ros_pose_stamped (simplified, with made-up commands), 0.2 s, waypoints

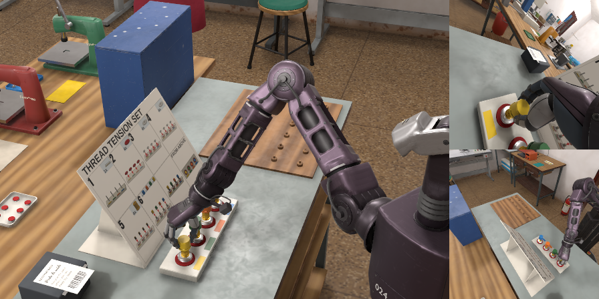R 324 -473 82, 0 0 -100, 95 -30 0, 21, tips 11 21 104, 20 56 105, 5 54 105, -8 34 49, -18 33 44. Base. Camera 860 538 1127, -45 -69 -57, -83 56 -2
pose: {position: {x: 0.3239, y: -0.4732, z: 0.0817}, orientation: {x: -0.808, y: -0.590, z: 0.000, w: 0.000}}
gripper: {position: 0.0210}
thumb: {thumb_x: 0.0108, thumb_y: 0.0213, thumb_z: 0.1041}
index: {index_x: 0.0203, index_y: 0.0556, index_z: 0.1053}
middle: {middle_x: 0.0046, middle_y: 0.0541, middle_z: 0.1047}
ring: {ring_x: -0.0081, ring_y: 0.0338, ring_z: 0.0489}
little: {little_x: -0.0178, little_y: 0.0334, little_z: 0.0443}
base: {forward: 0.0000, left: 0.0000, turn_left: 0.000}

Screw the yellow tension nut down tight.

pose: {position: {x: 0.3243, y: -0.4716, z: 0.0815}, orientation: {x: -0.916, y: -0.401, z: 0.000, w: 0.001}}
gripper: {position: 0.0061}
thumb: {thumb_x: 0.0178, thumb_y: 0.0403, thumb_z: 0.0981}
index: {index_x: 0.0185, index_y: 0.0453, index_z: 0.1021}
middle: {middle_x: 0.0046, middle_y: 0.0471, middle_z: 0.1017}
ring: {ring_x: -0.0084, ring_y: 0.0346, ring_z: 0.0482}
little: {little_x: -0.0176, little_y: 0.0341, little_z: 0.0433}
